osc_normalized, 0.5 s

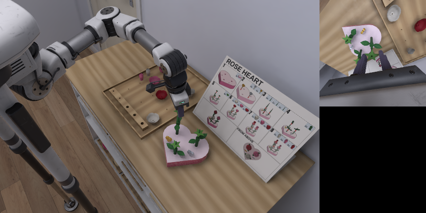R 504 -400 195, 10 -9 -99, 67 74 0, 35. Base. Camera 3 -637 858, 55 35 -76, 54 -84 0

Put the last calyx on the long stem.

[-0.005, -0.003, -0.075, 0.000, 0.000, 0.000, 1.00, 0.000, 0.000, 0.000]
